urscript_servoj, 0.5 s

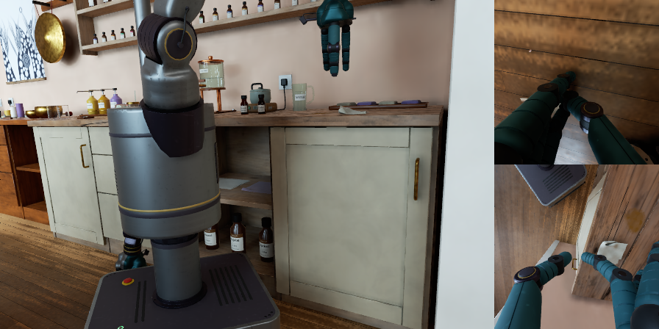R joints -23 25 -3 100 -19 64 -29, 616 -51 1074, -1 0 -100, 52 86 0, 21, tips 0 -26 232, 37 163 208, 0 23 235, -37 156 213. L joints 99 113 -19 60 158 23 -102, -236 492 42, -15 12 -98, 77 -61 -19, 0, tips 0 -36 223, 37 -15 249, 0 -56 252, -37 -16 249. Torso joints 13. Camera -14 -1203 992, 24 95 -20, 97 -25 -5
servoj([-0.4021, 0.4322, -0.0456, 1.7381, -0.3347, 1.1239, -0.4991]) # right
rq_move(228) # right
set_thumb([0.000, -0.026, 0.232]) # right
set_index([0.037, 0.163, 0.208]) # right
set_middle([0.000, 0.023, 0.235]) # right
set_ring([-0.037, 0.156, 0.213]) # right
servoj([1.7301, 1.9682, -0.3366, 1.0492, 2.7622, 0.3946, -1.7728]) # left
rq_move(255) # left
set_thumb([0.000, -0.036, 0.223]) # left
set_index([0.037, -0.015, 0.249]) # left
set_middle([0.000, -0.056, 0.252]) # left
set_ring([-0.037, -0.016, 0.249]) # left
set_torso([0.013])

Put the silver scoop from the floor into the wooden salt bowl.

servoj([-0.4017, 0.4322, -0.0454, 1.7377, -0.3338, 1.1249, -0.4998]) # right
set_thumb([0.000, -0.027, 0.232]) # right
set_index([0.037, 0.165, 0.207]) # right
set_middle([0.000, 0.024, 0.235]) # right
set_ring([-0.037, 0.164, 0.206]) # right
servoj([1.7126, 1.9606, -0.3155, 1.0723, 2.7812, 0.3898, -1.7947]) # left
set_thumb([0.000, -0.055, 0.208]) # left
set_middle([0.000, -0.025, 0.249]) # left
set_ring([-0.037, -0.015, 0.249]) # left
